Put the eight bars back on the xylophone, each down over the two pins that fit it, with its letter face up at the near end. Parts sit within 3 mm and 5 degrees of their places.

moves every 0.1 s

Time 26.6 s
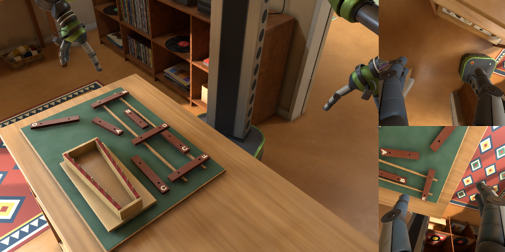C541 R403637505499600499409500541126t500425646i512574647m488574647e448565572 L616636427500600500415500553126t500575645i512426647m488426647e602561497

R500499501 L500499501
L494499500494498499500
L486499497486496499500
R500500502 L472495498476493499500
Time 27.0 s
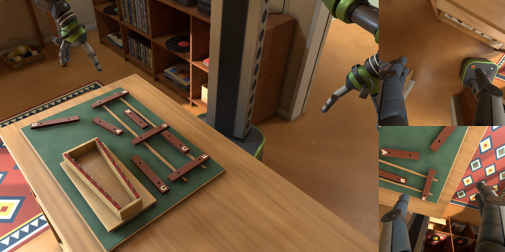C541 R403637504499600499409500541126t500425646i512574647m488574647e448565572 L613637426501600491414505551126t500575645i512426647m488426647e600564501

L458488501468491499500
L447478508467491501500
L442469515470493503500
L442462519475496504500
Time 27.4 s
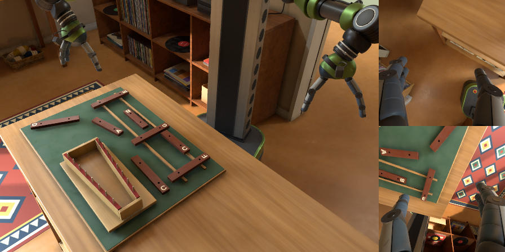C541 R402637505499600499409500541126t500425646i512574647m488574647e448565572 L596629428502591458410519538126t500575645i512426647m488426647e590578525

L444458522481498505500
L446456524486500506500
L449455525490501506500
L450454527493502506500
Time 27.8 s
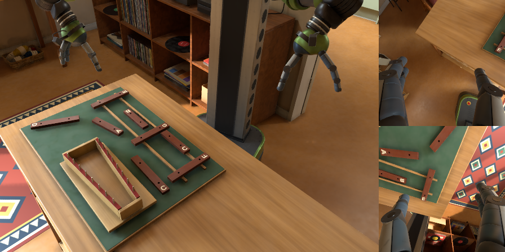C541 R402637505499600499409500541126t500425646i512574647m488574647e448565572 L578615435497583444408520534126t500575645i512426647m488426647e583582543

L451453528495502506500
L452453529497503506500
L453453529499503507500
L454453529501504507500
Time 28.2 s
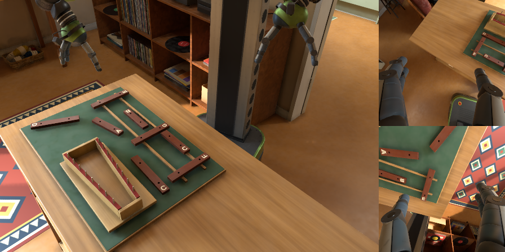C541 R402637505499600499409500541126t500425646i512574647m488574647e448565572 L562599445490580441408515536126t500575645i512426647m488426647e582582552

L455452528502504507500
L455453528502504507500
L455454527503504508500
L457458525503503508500
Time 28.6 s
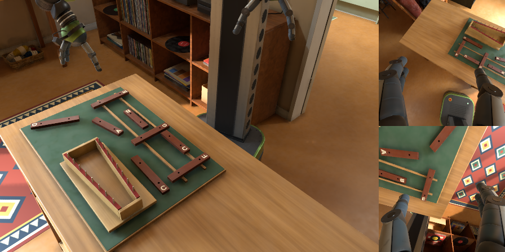C541 R402637505499600499409500541126t500425646i512574647m488574647e448565572 L547583454481581444409506540126t500575645i512426647m488426647e581582552

L463464521502503507500
L472474515502502506500
L484485508
hold
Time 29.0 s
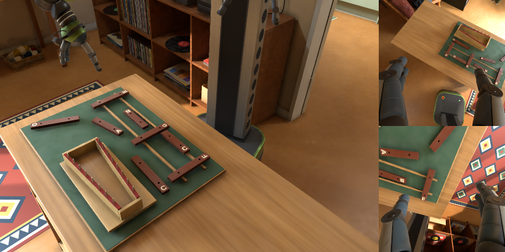C541 R402637505499600499409500541126t500425646i512574647m488574647e448565572 L538575459476581447409500542126t500575645i512426647m488426647e581582550

hold
hold
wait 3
L502499502
hold
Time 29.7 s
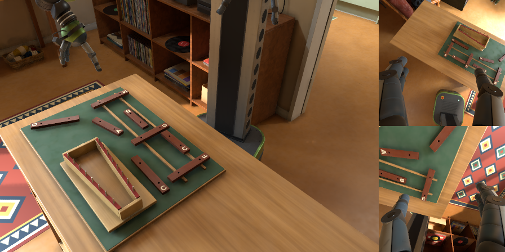C541 R402637505499600499409500541126t500425646i512574647m488574647e448565572 L538575459475581447409500542126t500575645i512426647m488426647e581582549

hold
hold
hold
B501502500
B505509500
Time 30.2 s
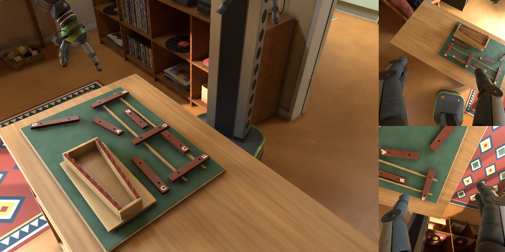C541 R402637505499600499409500541126t500425646i512574647m488574647e448565571 L538575459475581447409500542126t500575645i512426647m488426647e581582549

B510518500
B515527500
B519536500
B524543500
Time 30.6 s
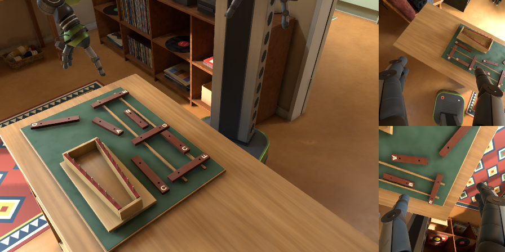C541 R409637494500600499409500541126t500425646i512574647m488574647e454565560 L544575449475581446409500542126t500575645i512426647m488426647e587582538

B527549500
B529553500
B531557500
B532558500
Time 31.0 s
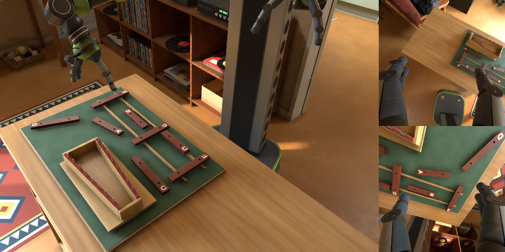C541 R422637471499600499409500541126t500425646i512574647m488574647e468565538 L558575426475581447409500542126t500575645i512426647m488426647e601582516

B532558500
B531556500
B529553500
B527549500
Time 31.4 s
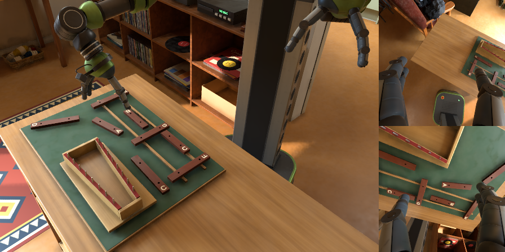C541 R437637446499600500409500541126t500425646i512574647m488574647e482565514 L572575401475581447409500542126t500575645i512426647m488426647e615582492

B523543500
B519535500
B515527500
B510518500
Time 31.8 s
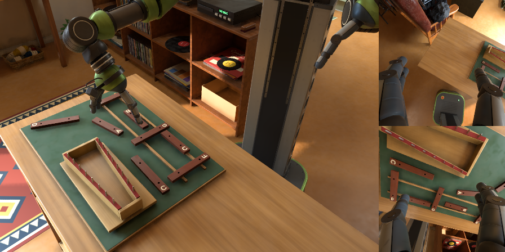C541 R447637430499600500409499541126t500425646i512574647m488574647e492565498 L582575385475581447409499542126t500575645i512426647m488426647e625582476

B505508500
hold
hold
hold
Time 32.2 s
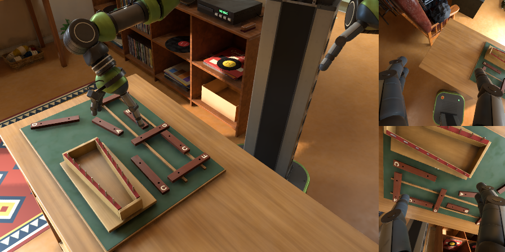C541 R447637429499600499409500541126t500425646i512574647m488574647e493565496 L583575384475581447409500542126t500575645i512426647m488426647e626582474

hold
hold
hold
hold
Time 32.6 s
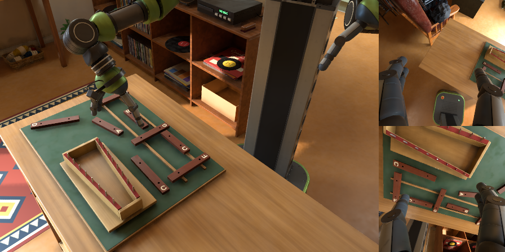C541 R447637429499600499409500541126t500425646i512574647m488574647e493565496 L583575383475581447409500542126t500575645i512426647m488426647e626582474

hold
hold
R495498513493500506500t500506500i500494500m500494500
R489497525486500512500t500512500i500488500m500488500
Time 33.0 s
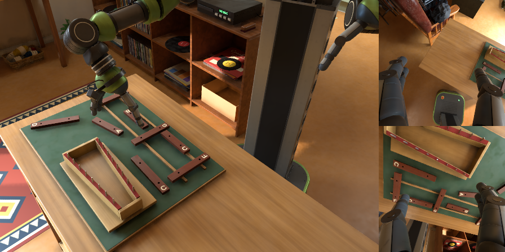C541 R447637429498600498409499541126t500426646i512572647m488572647e494566497 L583575383475581447409500542126t500575645i512426647m488426647e626582474

R484496543480501518500t500511500i500489500m500489500
R481493555478502522500t500511499i500490499m500490499
R480491564481504523500t500511499i500489499m500489499
R480488568484506522500t500511500i500489500m500489500
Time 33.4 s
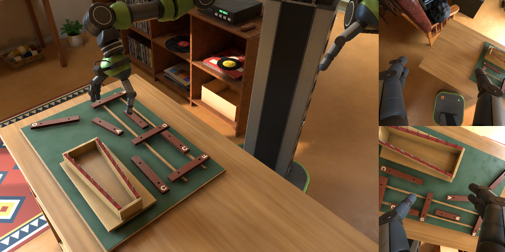C541 R440635445476594476411488544099t500442645i512557647m488557647e509578517 L583575384475581447409500542126t500575645i512426647m488426647e626582474

R481486569488507519500t500512500i500488500m500488500
R482485569491508516500t500513500i500487500m500487500
R484484568493508513500t500512500i500488500m500488500
R485482568494507510500t500512500i500488500m500488500
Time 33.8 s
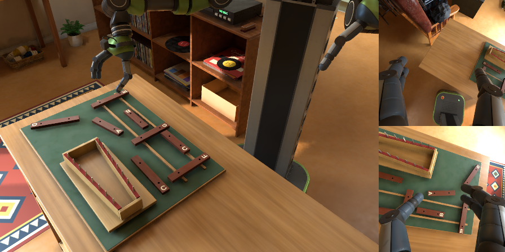C541 R434630468456584468418477553069t500456645i512543646m488543646e524582530 L583575383475581447409500542126t500575645i512426647m488426647e626582473

R486480568494507508500t500512500i500488500m500488500
R486480569494506505500t500504500i500497500m500497500
R486479568493505503500t500514497i500489498m500489498
R485480565492503501500t500502500i500499500m500499500
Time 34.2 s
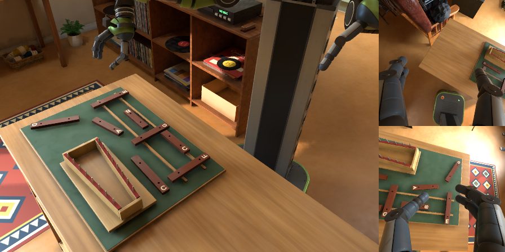C541 R429623491448578465424476561050t500467645i512533646m488533646e530582533 L583575383475581447409500542126t500575645i512426647m488426647e626582473

R486485557491500499500t500513497i500489498m500489498
R487491546491499498500t500498501i500500501m500500501
R491496530494498498500
hold
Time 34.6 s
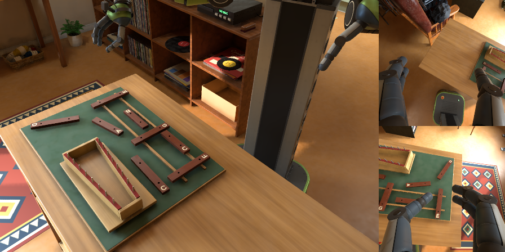C541 R425620507449574457424483562040t500472645i512528646m488528646e526582534 L583575383475581447409500542126t500575645i512426647m488426647e626582473

hold
hold
hold
hold
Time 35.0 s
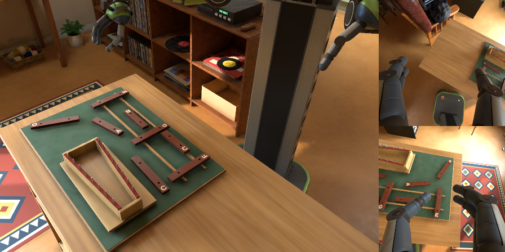C541 R425620508449574456423484562043t500470645i512530647m488530647e525582534 L583575383475581447409500542126t500575645i512426647m488426647e626582473

hold
hold
R501499501
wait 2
R501500501 L501501500
R501504501e500505500 L501505501e500505499
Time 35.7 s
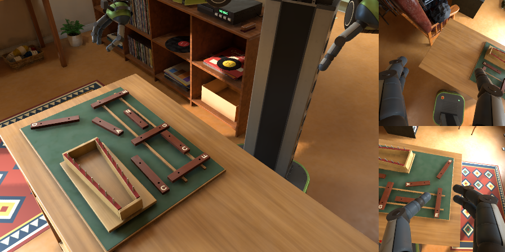C541 R425620508449574456423484562043t500470645i512530647m488530647e525582534 L583575383475581447409500542126t500575645i512426647m488426647e626582473

R501510501e500511500 L501511501e500511499
R501517501e500519500 L501517501e500519499
R501524500e500524500 L501523501e500524500
R501530500e500527500 L501529500e500527502
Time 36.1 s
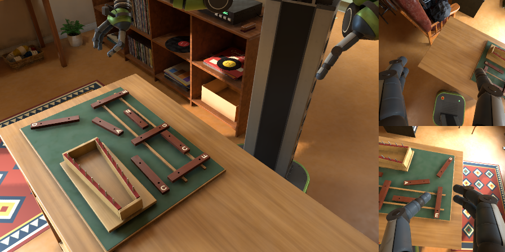C541 R425626508449574456423484562043t500470645i512530647m488530647e525587534 L583582383475581447409500542126t500575645i512426647m488426647e626587473

R501532500e500527500 L501532501e501528503
R501531501e500527500 L501532501e501527503
R501529501e500527500 L501529501e500527502
R501526501e500527500 L501526501e500527499
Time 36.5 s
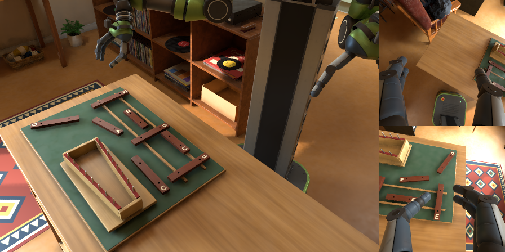C541 R425637508449574456423484562043t500470645i512530647m488530647e525596534 L583592383475581447409500542126t500575645i512426647m488426647e626596475

R501525501e500527500 L501526501e500527499
R501526501e500527500 L501526500e500527499
R501527501e500527500 L501527500e500527500
R501526500e500527500 L501526501e500527499
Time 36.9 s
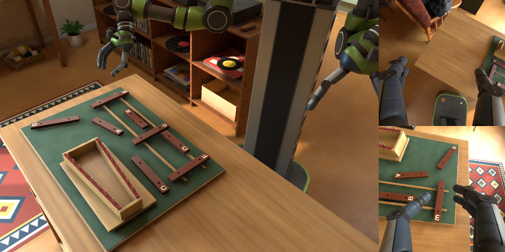C541 R425646508449574456423484562043t500470645i512530647m488530647e525605534 L583601383475581447409500542126t500575645i512426647m488426647e626605474

R501526500e500527500 L501526501e500527499
R501525500e500527500 L501526501e500527499
R501525501e500527500 L501526501e500527499
R501526501e500527500 L501526501e500527500
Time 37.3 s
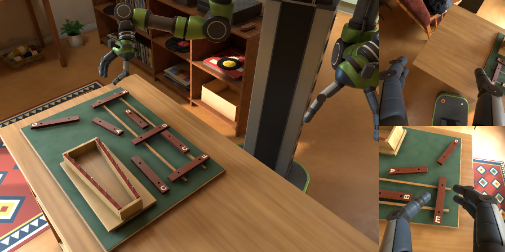C541 R425654508449574456423484562043t500470645i512530647m488530647e525614534 L583610383475581447409500542126t500575645i512426647m488426647e626614474

R501526501e500527500 L501526501e500527500
R501527501e500527500 L501527501e500527500
R501526501e500527500 L501526500e500527499
R501525500e500527500 L501525500e500527499
